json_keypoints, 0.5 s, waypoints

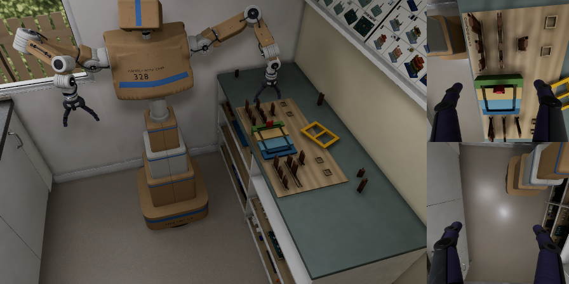R 255 -381 339, 0 0 -100, 0 100 0, 126, tips 0 -74 146, 0 74 147. L 185 614 208, 2 -3 -100, 3 100 -3, 126, tips 0 75 146, 0 -74 147. Base. Camera 1522 -66 1390, -67 18 -72, 26 96 -1
{"right": {"points": [255.4, -380.6, 458.9, 255.1, -453.7, 338.9, 255.1, -307.6, 338.9], "thumb": [0.0, -74.4, 146.1], "index": [0.0, 73.6, 146.7]}, "left": {"points": [182.7, 617.3, 327.5, 187.4, 686.8, 205.5, 183.4, 540.8, 209.6], "thumb": [0.0, 74.6, 146.0], "index": [0.0, -73.9, 146.6]}, "base": [0.0, 0.0, 0.000]}

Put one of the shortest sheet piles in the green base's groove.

{"right": {"points": [255.2, -380.8, 459.0, 255.0, -453.7, 338.9, 255.1, -307.6, 339.1]}, "left": {"points": [176.5, 622.3, 330.1, 176.3, 694.7, 209.7, 176.2, 548.6, 210.4], "index": [0.0, -74.1, 146.5]}}
